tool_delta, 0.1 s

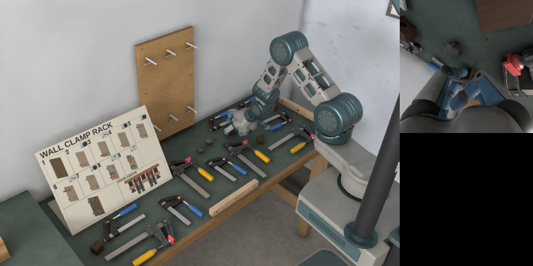R 152 1094 1443, -34 80 50, -83 0 -56, 23, tips 0 -9 158, -23 0 98, 0 33 163, -41 0 157. Base. Camera 1119, 0 61 79, 100 0 0

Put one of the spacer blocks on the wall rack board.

R494501493500500500486t500508496i500500500m500491497r500500500 B500500500
